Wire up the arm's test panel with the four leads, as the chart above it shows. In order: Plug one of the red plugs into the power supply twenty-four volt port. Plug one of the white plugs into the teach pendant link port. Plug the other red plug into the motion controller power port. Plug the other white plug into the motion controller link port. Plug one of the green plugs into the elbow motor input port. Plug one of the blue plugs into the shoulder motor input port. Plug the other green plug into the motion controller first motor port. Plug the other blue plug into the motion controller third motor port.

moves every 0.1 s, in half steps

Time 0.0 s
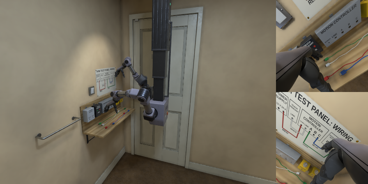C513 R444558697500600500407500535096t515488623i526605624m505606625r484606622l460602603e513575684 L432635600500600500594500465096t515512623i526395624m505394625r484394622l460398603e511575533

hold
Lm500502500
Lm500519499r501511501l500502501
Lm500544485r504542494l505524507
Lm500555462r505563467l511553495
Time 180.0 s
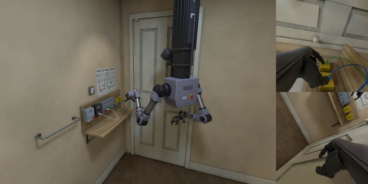C513 R615712684497590543402489517015t514525624i522567626m505543574r489540566l473538559e669649589 L464627675442568544462526411024t515481624i523427626m505457574r489460566l473462559e510651579

hold
hold
hold
hold
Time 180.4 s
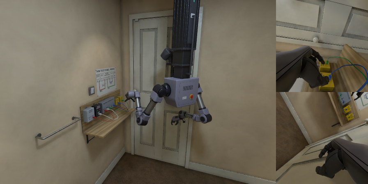C513 R615712684497590543402489517015t514525624i522567626m505543574r489540566l473538559e669649589 L464627675442568544462526411024t515481624i523427626m505457574r489460566l473462559e510651579

hold
hold
hold
hold
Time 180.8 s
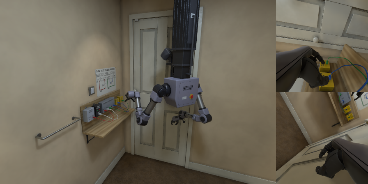C513 R615712684497590543402489517015t514525624i522567626m505543574r489540566l473538559e669649589 L464628675442568544462526411024t515481624i523427626m505457574r489460566l473462559e510651579

done
